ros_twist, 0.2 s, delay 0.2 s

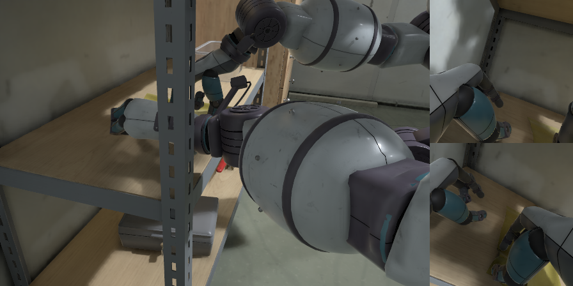R 567 -101 468, 0 9 -100, 100 -5 -1, 17, tips 22 32 152, 23 85 154, 9 54 84. L 660 -5 487, 66 -55 -51, -75 -56 -36, 18, tips 21 -31 153, 22 -85 155, 9 -54 93. Camera 359 517 757, 22 -86 -45, -96 -27 4

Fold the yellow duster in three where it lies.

right_twist: {linear: {x: 0.009, y: -0.002, z: -0.001}, angular: {x: 0.00, y: 0.00, z: 0.00}}
right_gripper: {position: 0.002}
right_thumb: {thumb_x: 0.001, thumb_y: 0.045, thumb_z: -0.011}
right_index: {index_x: 0.003, index_y: -0.037, index_z: -0.008}
right_middle: {middle_x: 0.000, middle_y: 0.005, middle_z: 0.003}
left_twist: {linear: {x: 0.000, y: 0.000, z: 0.000}, angular: {x: 0.00, y: 0.00, z: 0.00}}
left_gripper: {position: 0.018}
left_thumb: {thumb_x: 0.000, thumb_y: 0.000, thumb_z: 0.000}
left_index: {index_x: 0.000, index_y: 0.000, index_z: 0.000}
left_middle: {middle_x: 0.000, middle_y: 0.000, middle_z: 0.000}
